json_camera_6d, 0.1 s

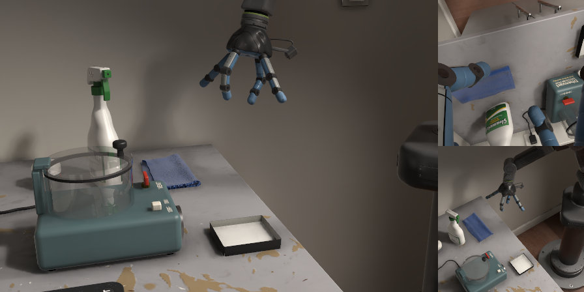R 47 -111 1135, -19 98 9, -64 -5 -77, 69, tips 0 -43 147, 110 0 133, 0 43 147, -114 0 129. Camera 1145, -1 -96 -29
{"arm": {"position": [0.047, -0.111, 1.135], "rotation": [0.747, 0.203, -0.633, -0.637, -0.052, -0.769], "gripper": 0.069, "thumb": [0.000, -0.043, 0.147], "index": [0.110, 0.000, 0.133], "middle": [0.000, 0.043, 0.147], "ring": [-0.114, 0.000, 0.129]}}

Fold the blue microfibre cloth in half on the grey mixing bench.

{"arm": {"position": [0.054, -0.114, 1.137], "rotation": [0.748, 0.197, -0.634, -0.638, -0.047, -0.768], "gripper": 0.070, "thumb": [0.000, -0.043, 0.147], "index": [0.114, 0.000, 0.129], "middle": [0.000, 0.043, 0.147], "ring": [-0.115, 0.000, 0.129]}}
